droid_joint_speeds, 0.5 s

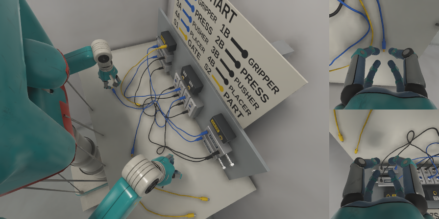R joints -10 22 -16 132 10 -91 -22, 334 -280 161, 44 1 -90, 63 71 31, 30, tips 0 -22 123, 22 0 123, 0 22 123, -22 0 123. L joints -15 -9 -14 116 -15 -104 56, 252 214 72, -1 6 -100, -61 -79 -4, 30, tips 0 22 123, 22 0 123, 0 -21 123, -21 0 123. Torso joints 682. Base. Camera 237 -331 764, 26 40 -88, 91 -40 9

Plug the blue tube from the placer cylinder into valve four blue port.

[0.00, 0.00, 0.00, 0.00, 0.00, 0.00, 0.00, 0.76, 0.000, 0.000, 0.000, 0.000, 0.000, 0.000, 0.000, 0.000, 0.000, 0.000, 0.000, 0.000, 0.00, -0.01, -0.01, -0.06, -0.03, 0.04, 0.03, 0.76, 0.000, 0.000, 0.000, 0.000, 0.000, 0.000, 0.000, 0.000, 0.000, 0.000, 0.000, 0.000, 0.000, 0.000, 0.000, 0.000]
